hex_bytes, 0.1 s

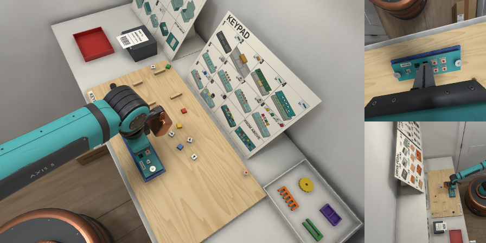R -97 647 261, 0 100 0, -52 0 85, 3. Camera 721, 6 87 48, 100 -7 0

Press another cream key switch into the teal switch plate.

801802825800800800FF0
